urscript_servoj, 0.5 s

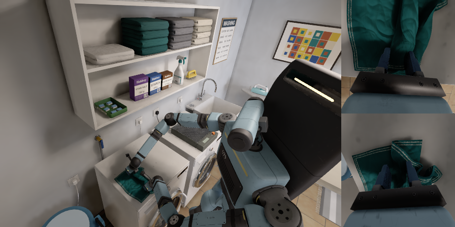R joints 69 35 -112 71 53 -56 -76, 679 -358 38, 29 -29 -91, -71 -71 0, 38. L joints 58 -9 -107 61 37 -41 -127, 544 -225 39, 39 -40 -83, -71 -71 1, 38. Torso joints 507. Camera 528 571 1203, -11 -83 -55, -99 8 8
servoj([1.2062, 0.6038, -1.9505, 1.2374, 0.9311, -0.9687, -1.3181]) # right
rq_move(152) # right
servoj([1.0115, -0.1595, -1.8641, 1.0653, 0.6420, -0.7192, -2.2195]) # left
rq_move(153) # left
set_torso([0.507])

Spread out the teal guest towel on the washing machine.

servoj([1.2587, 0.6549, -1.9401, 1.3397, 0.9267, -1.0327, -1.3086]) # right
rq_move(78) # right
servoj([1.0642, -0.1312, -1.8439, 1.1652, 0.6506, -0.7884, -2.2006]) # left
rq_move(76) # left
